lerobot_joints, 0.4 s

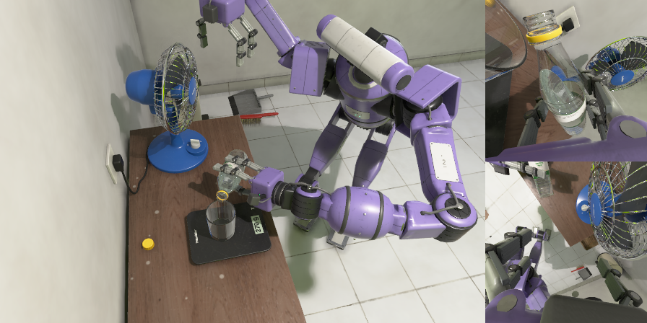R joints 60 138 11 93 139 -115 27, 419 -342 1161, 0 0 -100, 0 -100 0, 128. L joints 113 55 -69 100 -36 23 15, 616 -207 918, -1 -98 -19, -22 -18 96, 58. Torso joints 212. Camera 1118 170 1662, -56 -36 -74, -54 84 0
{"right_j1.pos": 60.4, "right_j2.pos": 137.5, "right_j3.pos": 11.5, "right_j4.pos": 92.9, "right_j5.pos": 138.8, "right_j6.pos": -115.0, "right_j7.pos": 27.0, "right_grip.pos": 100, "left_j1.pos": 112.5, "left_j2.pos": 54.6, "left_j3.pos": -69.2, "left_j4.pos": 99.7, "left_j5.pos": -35.5, "left_j6.pos": 22.9, "left_j7.pos": 15.4, "left_grip.pos": 45, "t1.pos": 211.8}

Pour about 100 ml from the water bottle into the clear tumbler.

{"right_j1.pos": 60.4, "right_j2.pos": 137.5, "right_j3.pos": 11.5, "right_j4.pos": 93.0, "right_j5.pos": 138.9, "right_j6.pos": -115.0, "right_j7.pos": 27.0, "right_grip.pos": 100, "left_j1.pos": 110.8, "left_j2.pos": 54.2, "left_j3.pos": -67.1, "left_j4.pos": 99.2, "left_j5.pos": -32.5, "left_j6.pos": 23.9, "left_j7.pos": 16.7, "left_grip.pos": 30, "t1.pos": 211.8}
